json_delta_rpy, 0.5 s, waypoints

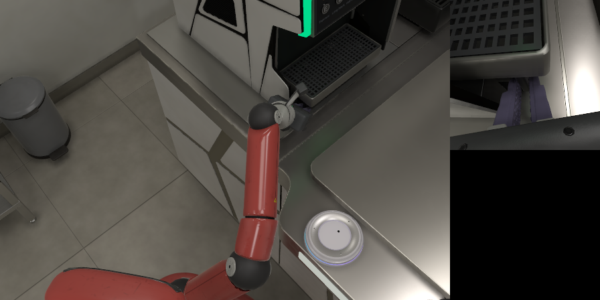R 145 -549 953, 13 -75 -65, -99 -17 0, 12. Camera -399 69 2032, 46 -29 -84, -64 -76 -9

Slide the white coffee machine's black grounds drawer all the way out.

{"arm": {"position": {"x": -16.0, "y": 0.3, "z": -0.9}, "rotation": {"roll": -0.1, "pitch": 0.0, "yaw": 0.0}, "grip": 0.00}}
